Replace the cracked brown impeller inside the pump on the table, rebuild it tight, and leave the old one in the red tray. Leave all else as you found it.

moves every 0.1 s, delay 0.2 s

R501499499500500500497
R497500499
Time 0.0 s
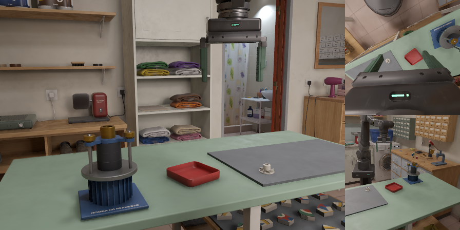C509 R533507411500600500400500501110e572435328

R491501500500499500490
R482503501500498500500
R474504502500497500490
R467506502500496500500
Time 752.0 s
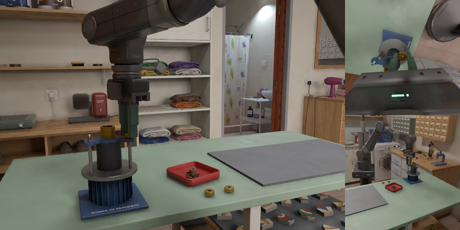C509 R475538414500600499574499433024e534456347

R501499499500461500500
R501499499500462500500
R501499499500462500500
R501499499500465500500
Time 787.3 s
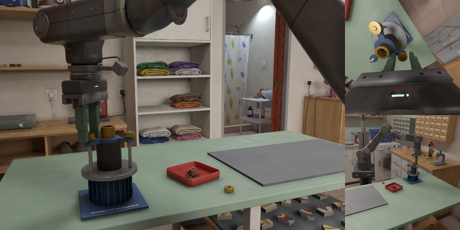C509 R453538407500600500486500401037e522465345

hold
hold
hold
hold
hold
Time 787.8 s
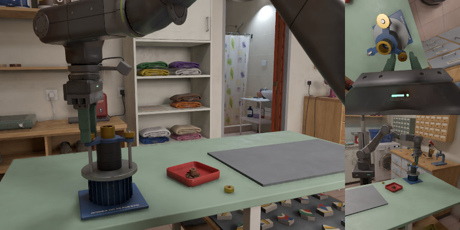C509 R453538407500600500499500400037e522465345

hold
R501499499500500500496
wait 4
R501499499501500500496
hold
R501499499500500500496
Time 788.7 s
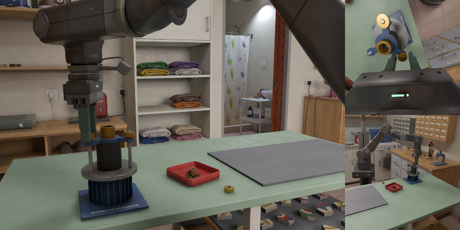C509 R453538407500600500499500400029e522465345

hold
R501499500500500500496
hold
R501499499500500501496
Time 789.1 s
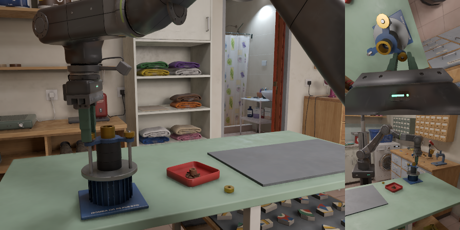C509 R453538407500600500499500400026e522465345

hold
hold
hold
hold
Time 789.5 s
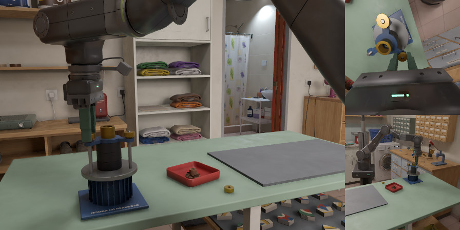C509 R453538407500600500499500400024e522465345

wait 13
R501499499500503500500
R501499499500518500500
R501499499500532500500
R501499499500538500500
R501499499500539500500
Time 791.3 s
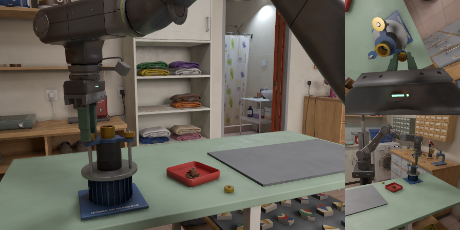C509 R453538407500600500473500404024e522465345

R501499499500538500500
R501499499500538500500
R502499499500539500500
R502499499500539500500
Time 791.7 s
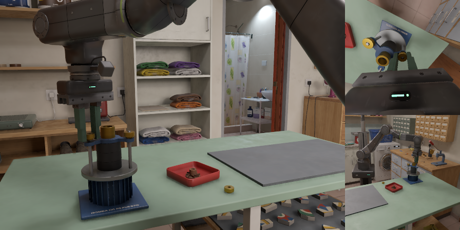C509 R453538407500600500424500435024e522465345

R501499499500538500500
R501499499500538500500
R501499499500539500500
R501499499500539500500
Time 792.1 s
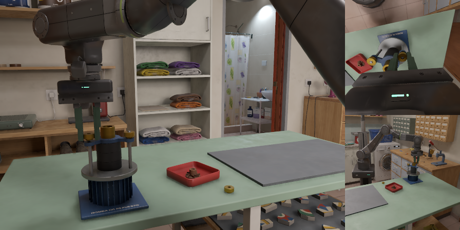C509 R453538407500600500401500490024e522465345

R501499499500538500500
R501499499500538500500
R501499499500539500500
R501499499500539500500
